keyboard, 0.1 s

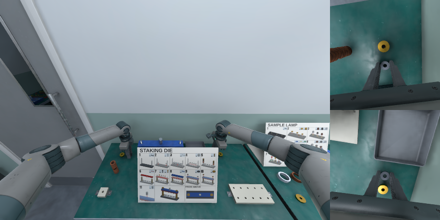R 358 728 526, 0 100 0, 0 0 100, 29. L -259 732 520, -1 100 0, 0 0 100, 29. Base. Camera 1553, 0 55 84, 100 0 0

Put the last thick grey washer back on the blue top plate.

R> a1 r19 x4 L> r13 x4
